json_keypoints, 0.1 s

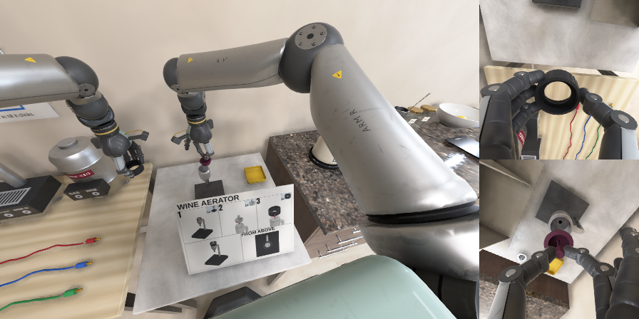R 605 -20 307, 0 0 -100, 86 50 0, 6, tips 0 -12 144, 23 85 142, 0 12 146, -23 85 142. L 601 229 319, 0 0 -100, -100 5 0, 51, tips 0 33 144, 23 -27 145, 0 -36 147, -23 -27 145. Base. Camera 134 -21 734, 68 -20 -71, -29 -96 0
{"right": {"points": [605.0, -20.0, 426.9, 593.9, -26.3, 306.9, 616.5, -13.2, 307.0], "thumb": [0.0, -11.9, 143.8], "index": [23.0, 85.1, 141.8], "middle": [0.0, 11.9, 145.9], "ring": [-23.0, 85.1, 141.8]}, "left": {"points": [601.6, 228.3, 438.9, 565.8, 230.3, 319.0, 636.6, 226.9, 318.8], "thumb": [0.0, 32.9, 144.1], "index": [23.0, -27.4, 145.3], "middle": [0.0, -35.7, 146.8], "ring": [-23.0, -26.6, 145.3]}, "base": [0.0, 0.0, 0.000]}

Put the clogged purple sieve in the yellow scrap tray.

{"right": {"points": [617.8, -61.7, 405.6, 608.8, -66.6, 285.6, 626.1, -56.6, 285.6], "thumb": [0.0, 9.1, 132.9], "index": [23.0, 80.8, 143.7], "middle": [0.0, -21.0, 125.9], "ring": [-23.0, 80.8, 143.7]}, "left": {"points": [602.3, 227.2, 438.7, 574.0, 228.9, 318.8, 629.9, 226.3, 318.6], "thumb": [0.0, 5.8, 135.3], "index": [23.0, -15.6, 141.9], "middle": [0.0, -15.3, 142.7], "ring": [-23.0, -15.7, 142.3]}, "base": [-0.1, 0.1, 0.000]}
